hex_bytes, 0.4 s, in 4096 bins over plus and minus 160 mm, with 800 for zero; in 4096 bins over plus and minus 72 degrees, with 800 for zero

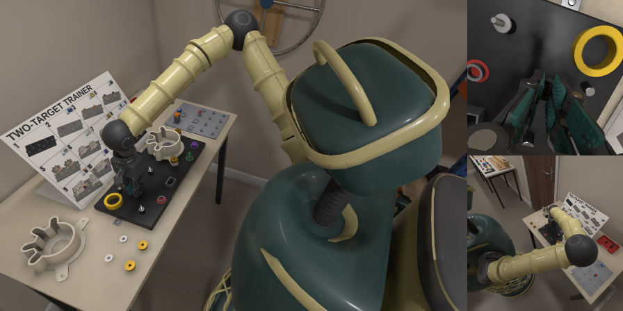R -266 691 509, 0 100 0, -95 0 31, 13. Base. Camera 737, 7 70 71, 100 -9 0

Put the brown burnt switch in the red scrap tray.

7FC8007DB800800800FFF800800800
